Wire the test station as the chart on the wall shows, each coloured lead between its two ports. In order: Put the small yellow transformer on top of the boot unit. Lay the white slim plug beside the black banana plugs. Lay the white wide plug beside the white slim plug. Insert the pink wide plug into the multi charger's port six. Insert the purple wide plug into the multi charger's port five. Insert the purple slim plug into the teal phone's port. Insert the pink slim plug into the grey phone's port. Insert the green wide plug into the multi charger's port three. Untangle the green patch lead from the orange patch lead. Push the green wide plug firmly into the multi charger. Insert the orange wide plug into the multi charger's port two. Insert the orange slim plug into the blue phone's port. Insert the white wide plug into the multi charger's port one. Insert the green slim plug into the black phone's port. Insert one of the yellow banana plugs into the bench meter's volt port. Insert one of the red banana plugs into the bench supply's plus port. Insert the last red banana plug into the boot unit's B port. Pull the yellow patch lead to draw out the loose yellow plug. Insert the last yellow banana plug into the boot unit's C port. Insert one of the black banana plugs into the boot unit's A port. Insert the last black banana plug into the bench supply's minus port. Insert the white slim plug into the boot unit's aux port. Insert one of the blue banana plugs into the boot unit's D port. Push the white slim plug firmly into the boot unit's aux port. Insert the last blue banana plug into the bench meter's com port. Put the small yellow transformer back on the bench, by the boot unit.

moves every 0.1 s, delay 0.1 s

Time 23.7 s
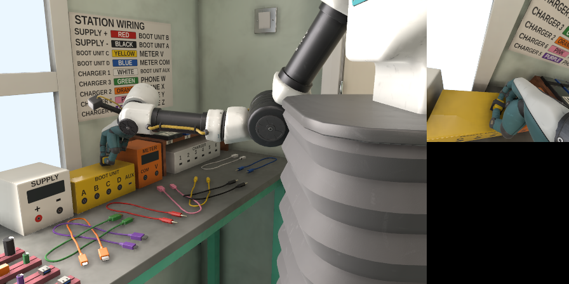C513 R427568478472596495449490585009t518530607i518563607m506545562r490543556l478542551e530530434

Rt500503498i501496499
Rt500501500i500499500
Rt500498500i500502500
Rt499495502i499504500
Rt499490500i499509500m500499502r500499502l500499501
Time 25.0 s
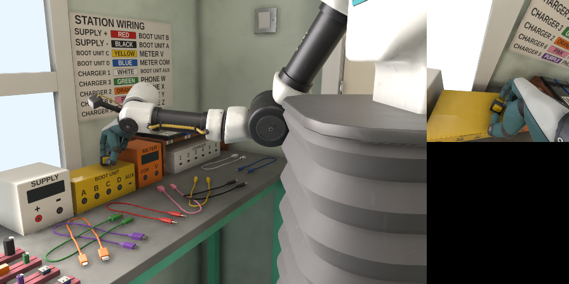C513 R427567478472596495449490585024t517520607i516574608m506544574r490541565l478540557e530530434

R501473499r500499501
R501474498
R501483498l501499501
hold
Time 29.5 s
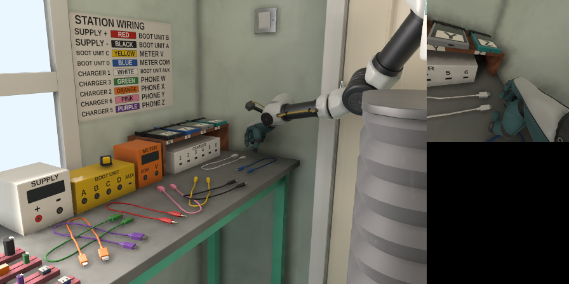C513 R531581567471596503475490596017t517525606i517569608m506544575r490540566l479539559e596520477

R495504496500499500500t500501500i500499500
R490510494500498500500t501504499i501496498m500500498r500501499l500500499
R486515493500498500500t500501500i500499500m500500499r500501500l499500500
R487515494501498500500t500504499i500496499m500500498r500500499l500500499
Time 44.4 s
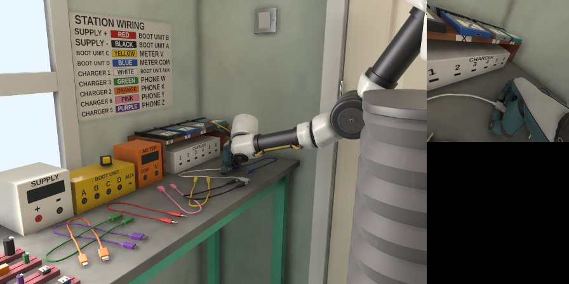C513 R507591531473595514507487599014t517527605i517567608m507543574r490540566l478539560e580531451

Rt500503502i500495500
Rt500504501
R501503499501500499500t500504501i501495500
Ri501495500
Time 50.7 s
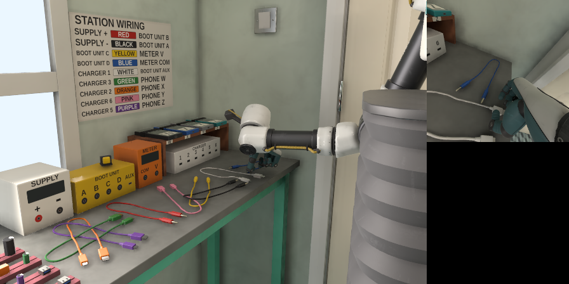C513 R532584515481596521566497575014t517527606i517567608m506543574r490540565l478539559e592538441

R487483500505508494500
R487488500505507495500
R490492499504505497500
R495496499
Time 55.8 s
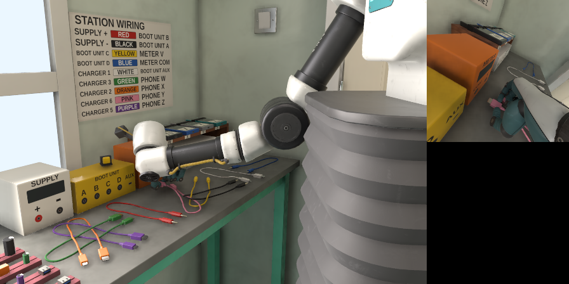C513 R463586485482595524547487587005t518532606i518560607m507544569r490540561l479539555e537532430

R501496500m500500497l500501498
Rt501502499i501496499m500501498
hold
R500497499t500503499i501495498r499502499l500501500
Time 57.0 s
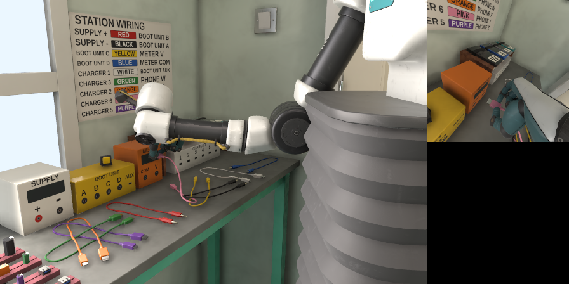C513 R462563483475594522538488592005t518533606i519559609m507545563r490543556l478542551e542534430

R496441494502495507500t501510494i502490494
R495440493503496507500t501509495i502491495
R495446494503497507500t500506497i501494497
R496455495502498506500
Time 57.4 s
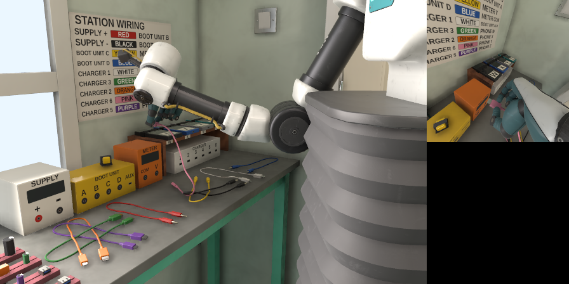C513 R460540481465591522532490594005t518533606i519559609m507545563r490543556l478542551e540533429

R498467497502499505500
R499477498
R500488499501500502500
R500494499
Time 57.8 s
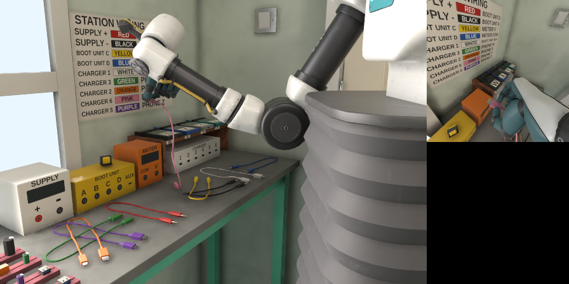C513 R459526479459588523531490595005t518533606i518559609m507545563r490543556l478542551e536531429

hold
hold
hold
hold
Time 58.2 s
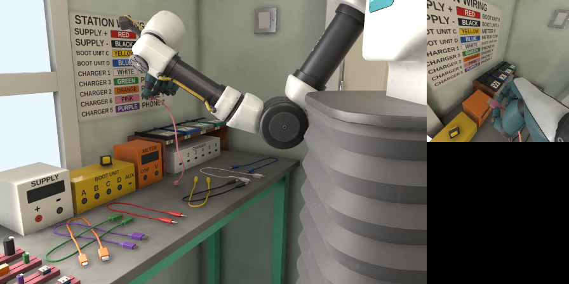C513 R459525480458588523531490595005t518533606i518559609m507545563r490543556l478542551e535531429

hold
hold
hold
B502494492
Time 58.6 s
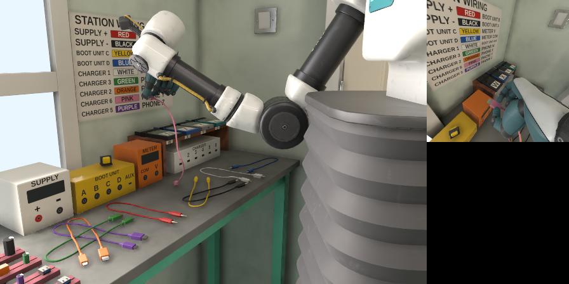C513 R459525480458588523531490595005t518533606i518559609m507545563r490543556l478542551e535531429

B506483477
B510470459
B512460446
B513454439
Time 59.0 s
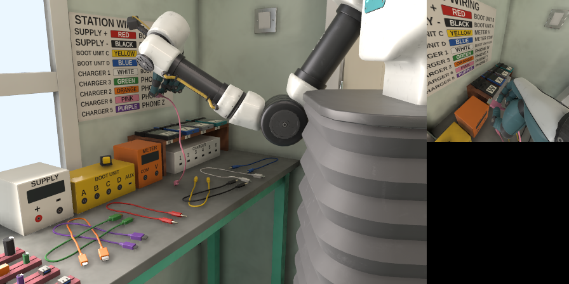C513 R464524491459587527537489592005t518533606i518559609m507545563r490543556l478542551e537531438

B513456441
B512463450
B508475466
B503489485
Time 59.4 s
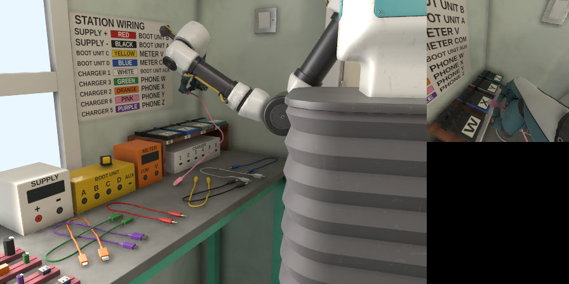C513 R481526531464588532552490585005t518533606i518559609m507545563r490543556l478542551e544531462

hold
hold
hold
hold
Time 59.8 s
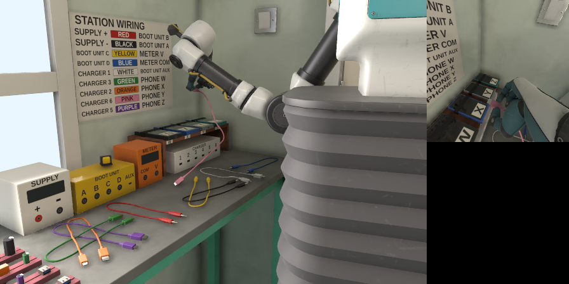C513 R484525532465587534554490584005t518533606i518559609m507545563r490543556l478542551e545531464

hold
hold
R501498497
hold
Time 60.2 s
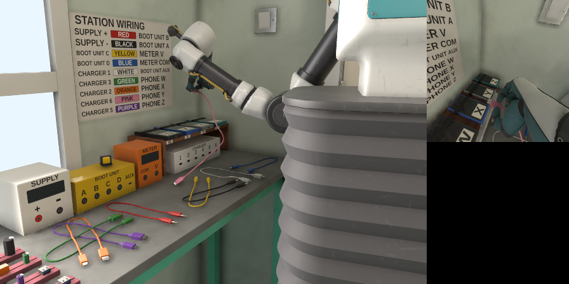C513 R484526535465588533554490584005t518533606i518559609m507545563r490543556l478542551e545531466

hold
hold
hold
R505504504
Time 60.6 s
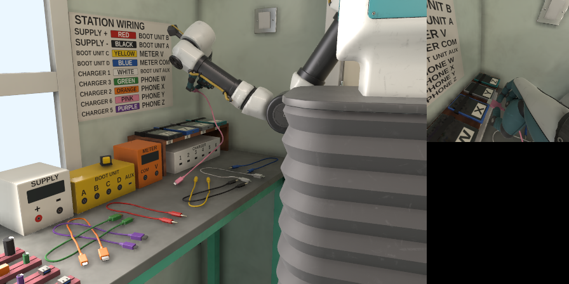C513 R484525534465588533554490584005t518533606i518559609m507545563r490543556l478542551e545531465

R510511509500501500500t501505497i501495498
R518521516
R523528522500502499500
R529534526499501498500m500499501l501500501
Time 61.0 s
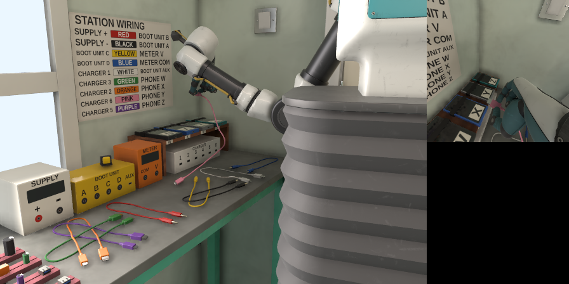C513 R487530537465588534555490583005t518533606i518560609m507545563r490543556l478542551e550533468

R531536528498501498500i501496498r500500501
R532537528498501497500i501495497
R532537527497501495500t501506497i501494497
R533538523496500493500i501493497r500500499
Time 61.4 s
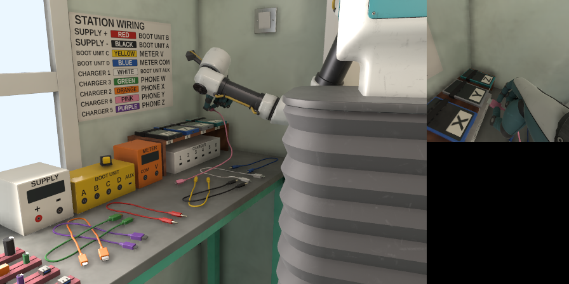C513 R498544549469589532556490583004t518533606i518560609m507544563r490543557l478542552e566535478

R534539520495499492500t501507496i501493496m500501499l500500499
R533542517495494492500i501494497
R531543516496489493500i501493496
R526542511497483495500t500508496i501492496
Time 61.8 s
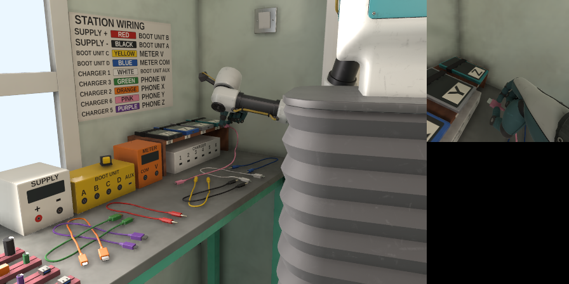C513 R511560558477594526552489584005t519533606i518560609m507545563r490543556l478542551e579533486

R519536506498480497500t501509495i502491495
R512526502499482499500
R507515500500487500500
R503506499501493500500t500509495
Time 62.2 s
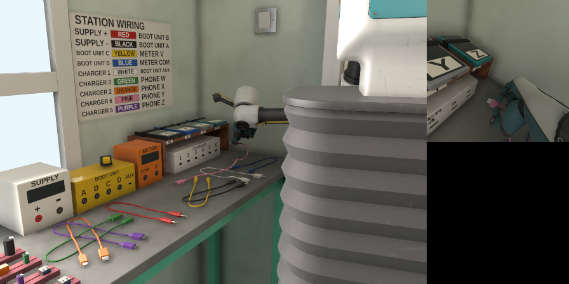C513 R520576561477596518531490595005t519533606i519559609m507545563r490543556l478542551e594531489

Rt500506497i500494497
Rt500504498i500496498
Rm500499501l500500501
Rr500500501
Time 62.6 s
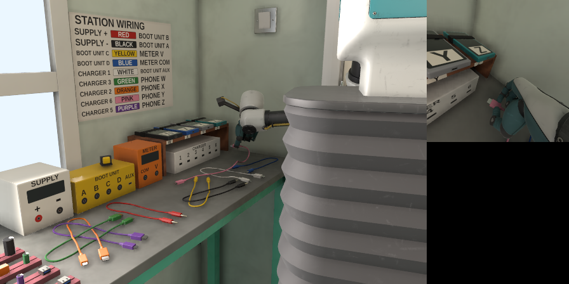C513 R520578561476596517525489596005t519533606i518560609m507545562r490543556l478542551e597530489

Rl501499501
hold
R499499500
R498499500
hold
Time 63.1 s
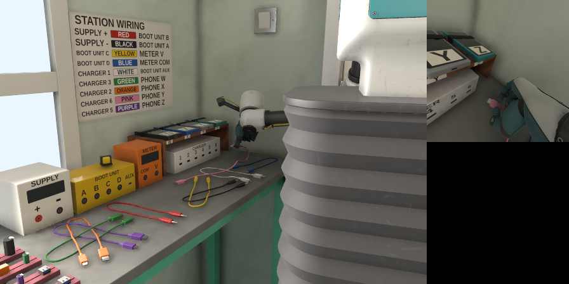C513 R520578561476596517525489596004t518533606i518560609m507544563r490543557l478541552e597530489

hold
hold
R499508499501501500500
R497519499501503499500
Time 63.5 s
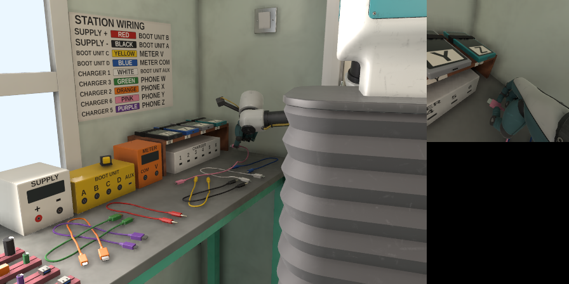C513 R520578561476596517525489596004t518533606i518560609m507544563r490543557l479541552e596530489

R497526499501503499500
R496524499502503499500
R498518499m500500501r500500501
R499513498
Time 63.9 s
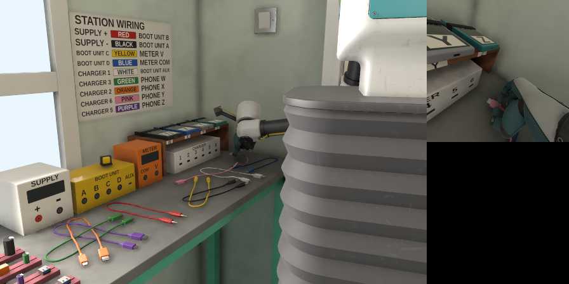C513 R519586561477595519528488595004t518533606i518560609m507544563r490543557l479541552e591533485

R500507498
R501505498t500503498i501497499
R501505499t500501500i500499500
R501505499t500498501i500501500
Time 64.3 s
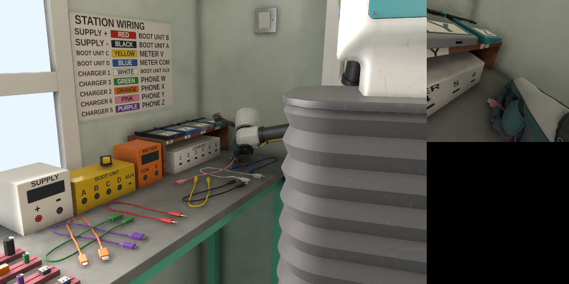C513 R519590561478595520529487595004t519533606i518560609m507544564r490543558l479541552e589534483

R501506499t500497501i500502500
Ri500501500
R500504499
Rt499499502i500498499m500499510r500498508l500498508
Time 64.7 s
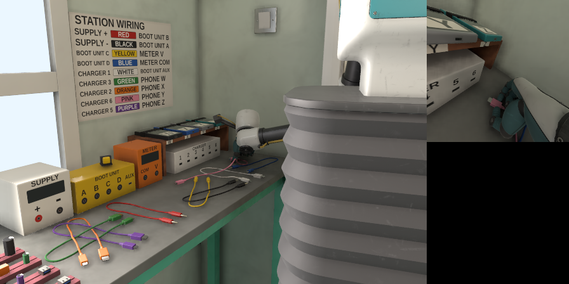C513 R519591561477595520529487595006t519533605i518562609m507544564r490543558l479541552e588534483

Rt499502501i501495498m500499508r500498507l500498506
Rt499504500i501493497m500500503r500499502l500500502
Rt499505499m500500497r500500497l501501497
R501503499i501493497
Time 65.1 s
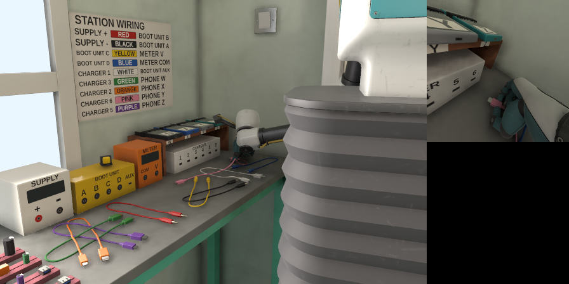C513 R519591561477595520529487595004t519533605i518561608m507543572r490541564l478539557e588534483

R501500499t500506498i501493496m500500497r500500497l501501498
R501496499m500500497r500500497l500500498
R500491499m500500497l500500498
R500485499500500500500t500505498i501494497m500500497r500501497l500500498
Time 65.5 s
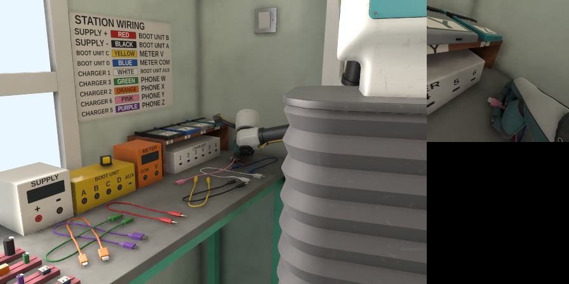C513 R519591561477595520529487595004t519534605i518561608m507543567r490541560l479540554e589534483

R500479499500499500500t500503499i501496498l500501498
R502476500499498500500t500502500i501497499m500501498l500501499
R503474501498497501500t500502499m500501500r499501500
R503475501498497501500i500497499l500500501
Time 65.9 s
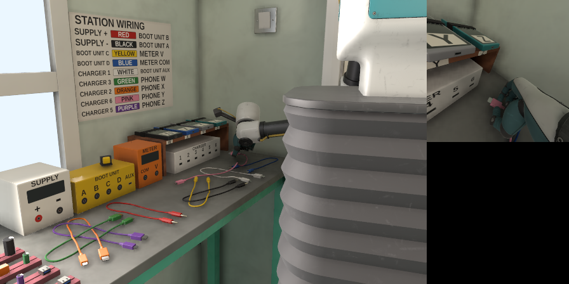C513 R519585561477595519528488595004t518533606i518561608m507544564r490542557l478541551e592533485

R502483500t500503499i500496499
hold
hold
hold
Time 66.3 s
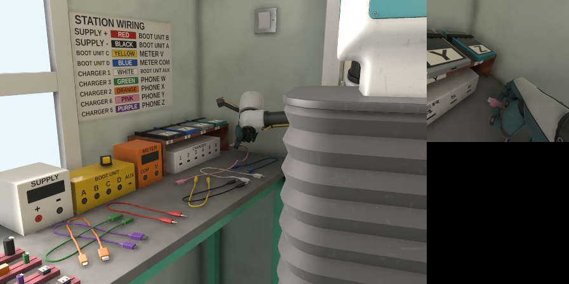C513 R520578561476596517525490596005t518533606i518560608m507544564r490542557l478541552e596530489

R494499501499502500500
R489500503498505500500
R482503506497510500500
R477506508495515499500
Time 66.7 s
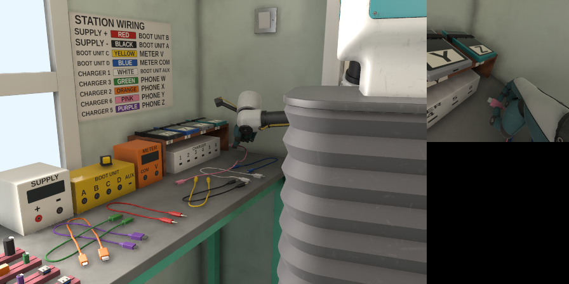C513 R518579562476596516528491596005t518533606i518560609m507544564r490542557l478541552e592531489

R476510508495517500500t500504498m500500501r500500501
R478512508495515500500
R486512505497509500500
R492508503t500505498
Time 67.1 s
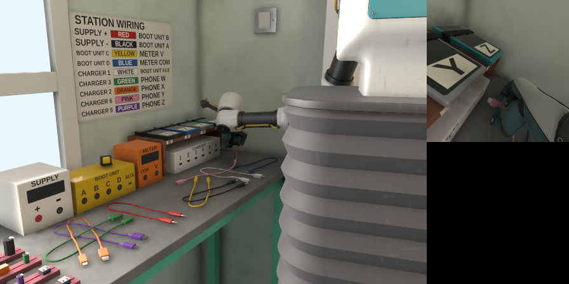C513 R510583565480597514547497588004t518533606i518560609m507544565r490542558l478541552e573532487

Rt500504498m500500499r500500499
R500500499
Ri501497499
hold
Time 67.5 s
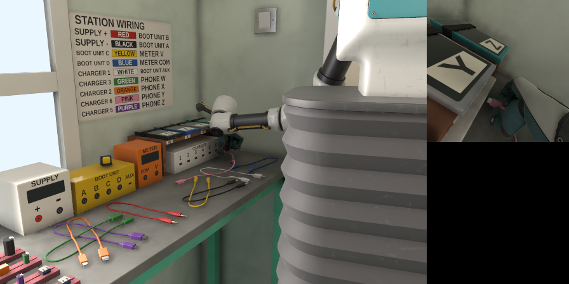C513 R508585566480597514549498587004t518533606i518560609m507544565r490542558l478541552e569531487

hold
R498498500501502500500
R496498501502504499500
R495498502
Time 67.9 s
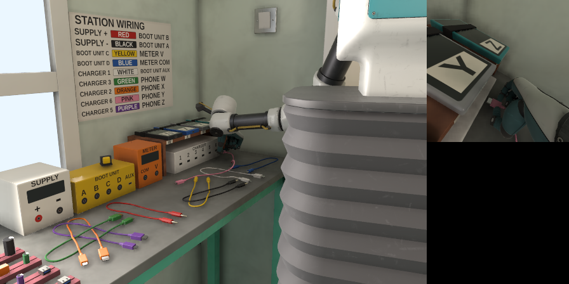C513 R508585566480597514550498587004t518534606i518560609m507544564r490542558l478541552e568531487

R495498502501502500500
R496498502500503500500
R496497501500505500500
R496497501500504500500t501504498i500496498
